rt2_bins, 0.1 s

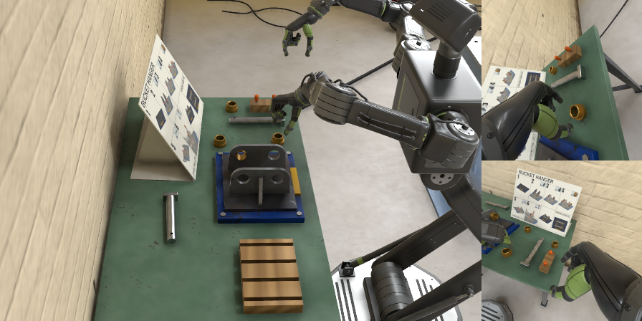R 362 -432 1037, 0 42 -91, 100 0 0, 36, tips 15 11 125, 15 82 125, 7 44 74, -10 40 66, -21 39 60. L 430 -169 918, 28 17 -94, -51 86 0, 32, tips 15 -15 124, 15 -79 126, 7 -44 74, -10 -40 66, -21 -39 60. Base. Camera 646 1501 2072, -4 -79 -61, -100 3 3

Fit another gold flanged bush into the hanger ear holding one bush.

0 128 128 128 128 128 128 157 128 128 128 128 128 128 128 128 128 128 128 128 128 128 128 128 128 126 128 128 128 169 128 128 128 128 128 128 128 128 128 128 128 128 128 128 128 128 128 128
